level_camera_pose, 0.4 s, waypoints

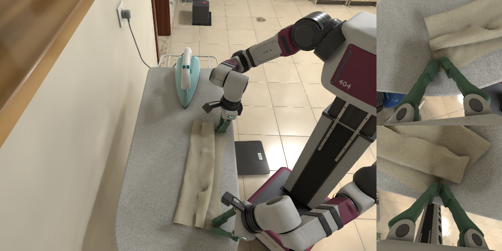R 125 748 653, -14 99 -3, -2 2 100, 2. L 82 745 285, -61 78 15, 21 -2 98, 7. Camera 1642, 0 75 67, 100 0 0
R531687413486599497498502600002 L520686321439578515521498598007

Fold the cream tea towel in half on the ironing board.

R531687413487599497498502600000 L520687322439578515521498598000
